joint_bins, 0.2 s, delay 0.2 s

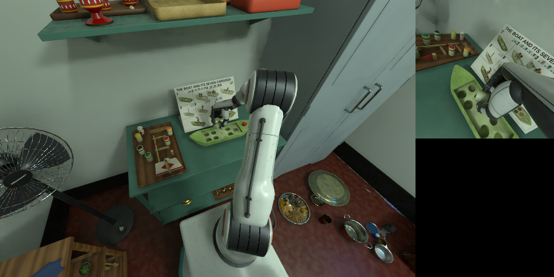R joints 30 34 93 30 62 -102, 637 -172 117, -12 15 -98, 87 49 -3, 16, tips 22 41 176, 22 91 178, 9 65 89, -15 60 80, -31 60 73. Torso joints 505. Base. Camera 14 128 788, 61 -23 -76, -35 -94 0

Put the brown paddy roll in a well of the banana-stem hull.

122 117 140 119 105 135 0 128 128 128 128 128 128 128 128 128 128 128 128 128 128 128 128 128 128 128
